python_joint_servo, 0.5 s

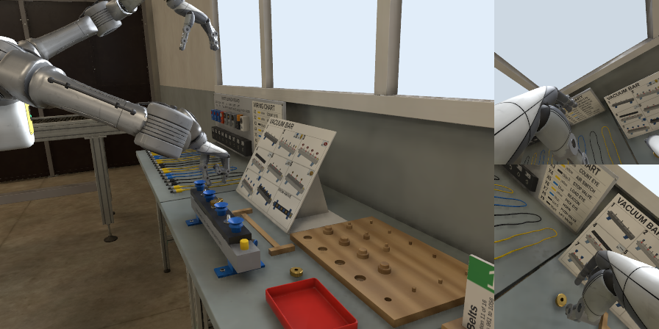R joints 51 50 -73 114 25 -75 84, 633 -167 64, -1 -1 -100, 100 -3 -1, 24, tips 14 22 134, 16 79 135, 7 47 80, -11 43 71. L joints 111 37 -67 70 -102 89 -123, 674 -29 506, 0 0 -100, -100 0 0, 104, tips 9 10 133, 25 -112 135, 6 -113 135, -11 -113 131. Torso joints 763. Camera 85 -1242 415, 51 82 -24, 84 -54 -5
right.servo_j([0.885, 0.876, -1.271, 1.998, 0.444, -1.302, 1.464])
right.gripper.move(0.024)
right.move_thumb(0.014, 0.022, 0.134)
right.move_index(0.016, 0.079, 0.135)
right.move_middle(0.007, 0.047, 0.080)
right.move_ring(-0.011, 0.043, 0.071)
left.servo_j([1.934, 0.638, -1.177, 1.225, -1.781, 1.560, -2.146])
left.gripper.move(0.104)
left.move_thumb(0.009, 0.010, 0.133)
left.move_index(0.025, -0.112, 0.135)
left.move_middle(0.006, -0.113, 0.135)
left.move_ring(-0.011, -0.113, 0.131)
torso.move(0.763)

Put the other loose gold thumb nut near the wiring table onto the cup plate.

right.servo_j([0.839, 0.850, -1.285, 1.950, 0.383, -1.262, 1.472])
right.move_middle(0.007, 0.047, 0.079)
